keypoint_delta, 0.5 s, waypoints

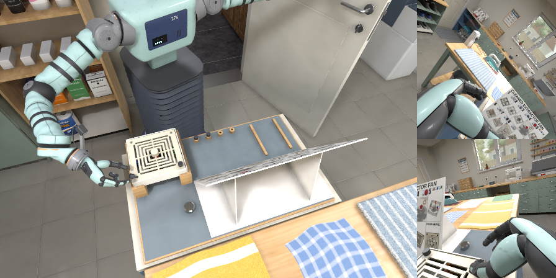R -244 632 345, 80 53 26, 31 0 -95, 21, tips 13 17 104, 13 63 106, 6 37 62. L 376 351 896, -60 10 -80, -76 -40 52, 81, tips 13 10 103, 18 -89 104, 3 -89 105. Base. Camera 1630, 0 80 60, 100 1 0

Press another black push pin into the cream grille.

R498505507504500495503500485t500500500i500500500m500500500 L501500501500501500500501500 B500500500
